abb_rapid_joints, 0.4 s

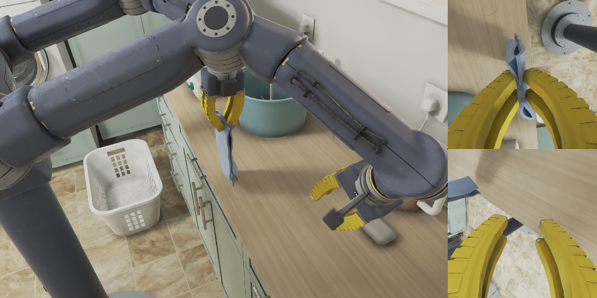R joints 113 16 122 72 21 120 63, 551 -545 191, -2 56 -83, 3 -83 -56, 41. L joints 105 -11 -99 75 142 -102 15, 509 -208 208, -7 1 -100, -98 17 7, 2. Camera 161 -880 740, 36 69 -63, 86 -51 -7
T_ROB_R: MoveAbsJ [112.7,15.5,122.3,71.7,21.2,120.2,63.1], vmax, fine, tool0;
T_ROB_R: g_MoveTo 41.2;
T_ROB_L: MoveAbsJ [104.5,-10.6,-98.5,75.2,142.4,-101.8,15.2], vmax, fine, tool0;
T_ROB_L: g_MoveTo 2.4;

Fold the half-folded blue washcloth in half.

T_ROB_R: g_MoveTo 40.5;
T_ROB_L: MoveAbsJ [100.1,-12.5,-99.4,67.3,146.7,-105.6,10.6], vmax, fine, tool0;
T_ROB_L: g_MoveTo 2.0;
